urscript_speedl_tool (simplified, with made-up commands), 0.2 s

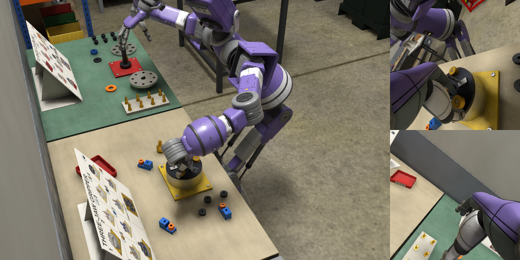R -266 880 1647, 0 100 0, -90 0 -43, 96, tips 15 -12 123, 21 106 124, 4 106 125, -13 107 122. L -72 1120 1125, -23 97 10, -43 0 -90, 20, tips 15 -22 124, 15 -71 125, 7 -43 74, -10 -41 66. Base. Camera 1211, -1 64 77, 100 2 0

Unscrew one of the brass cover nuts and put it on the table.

right: speedl(in_tool([0.000, 0.000, 0.000, 0.00, 0.00, 0.00]), a=5)
right: rq_move(0)
right: set_thumb([0.000, 0.000, 0.000])
right: set_index([0.000, 0.000, 0.000])
right: set_middle([0.000, 0.000, 0.000])
right: set_ring([0.000, 0.000, 0.000])
left: speedl(in_tool([0.000, 0.000, 0.000, 0.00, 0.00, 0.00]), a=5)
left: rq_move(202)
left: set_thumb([0.000, 0.000, 0.000])
left: set_index([0.000, 0.000, 0.000])
left: set_middle([0.000, 0.000, 0.000])
left: set_ring([0.000, 0.000, 0.000])
set_base([0.000, 0.000, 0.00])
